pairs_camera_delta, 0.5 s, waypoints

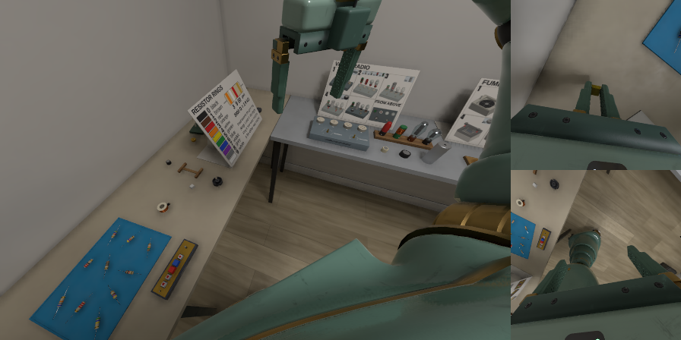R 91 -124 288, 0 64 77, 91 -32 26, 110. L -667 440 352, 0 55 84, 100 -2 2, 17. Base. Camera 604, 0 -64 -77

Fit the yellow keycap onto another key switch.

L: position x=+50 y=-43 z=-7 rotation rx=+0.0 ry=+1.8 rz=+1.9 grip=-4 | base forward=+0 left=+0 turn_left=+0.0
